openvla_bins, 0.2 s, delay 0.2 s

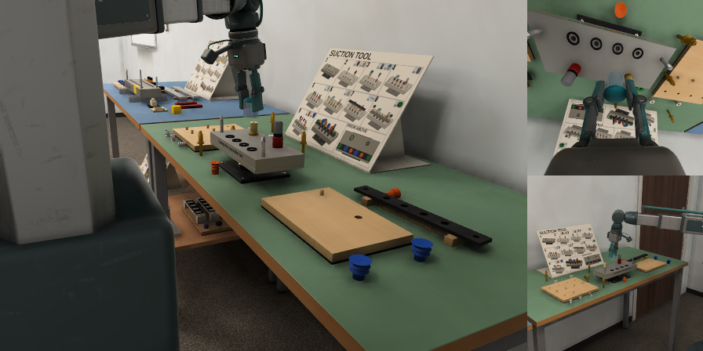R -29 -164 978, 9 91 40, -65 -24 72, 33. Base. Camera 1109, 2 -95 -32

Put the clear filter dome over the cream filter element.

128 131 134 129 126 128 63 128 128 128
